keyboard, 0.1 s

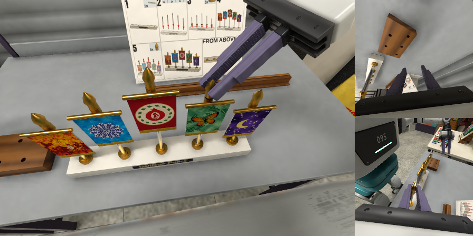R 58 193 199, -67 67 -33, -44 0 90, 17. L -472 289 243, 45 74 50, -75 0 66, 51. Base. Head -10 55. Camera 452, 0 82 57, 100 0 0

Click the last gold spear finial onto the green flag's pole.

R> w1 x16
